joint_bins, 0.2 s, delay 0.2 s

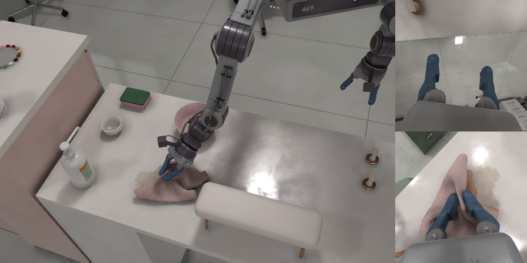R joints 99 28 -14 80 22 22 -138, 385 -589 806, 32 -71 -63, -92 -40 -1, 5. L joints 108 11 74 110 62 -11 143, 311 1 924, -1 -18 -98, -74 -66 13, 72. Torso joints 478. Base. Camera 1022 -512 1804, -61 3 -79, 17 98 -9

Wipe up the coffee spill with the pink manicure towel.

163 114 117 166 123 135 120 0 128 128 128 128 128 128 128 255 128 128 128 128
